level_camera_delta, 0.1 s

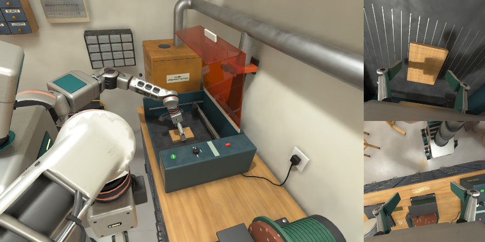R -99 436 173, 0 100 0, -30 0 95, 144. L 18 814 930, 23 97 8, -31 0 95, 129. Camera 877, 2 62 79, 100 -3 0

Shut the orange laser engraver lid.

R500500500500500500501 L488441496501501497503
